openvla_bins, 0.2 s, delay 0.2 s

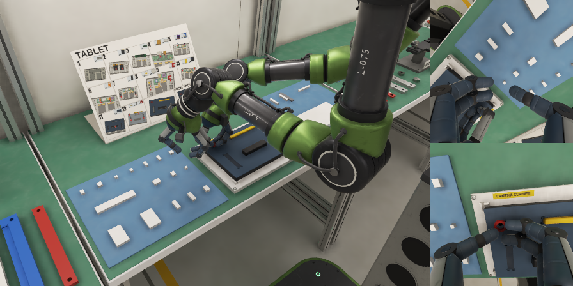R -3 8 1065, -5 78 62, 80 -34 49, 6, tips 0 -13 129, 12 14 132, -12 6 129. L -79 29 937, -2 77 64, -99 -12 12, 23, tips 0 20 129, 12 -20 130, -12 -20 131. Base. Camera 722, 2 -77 -64

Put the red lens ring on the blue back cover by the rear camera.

128 129 129 128 128 128 0 128 128 128 128 128 128 128 128 128 128 128 128 128 128 128 47 128 128 128 128 128 128 128 128 128 128 128 128
